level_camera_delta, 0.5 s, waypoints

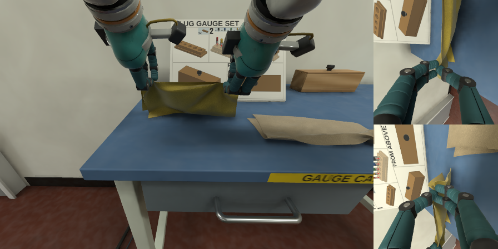R 102 76 337, 0 67 75, -1 75 -67, 0, tips 0 -5 146, 12 7 147, -12 2 145. L -85 63 340, -1 66 75, -1 75 -66, 0, tips 0 9 145, 12 -2 145, -12 -3 147. Base. Head 0 29. Camera 1043, 0 48 88, 100 0 0

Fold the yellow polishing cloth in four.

R499506472496500499500t500521488i500484492m500488493 L500505471497500500500t500479489i500513493m500517491 B500501500 E500500
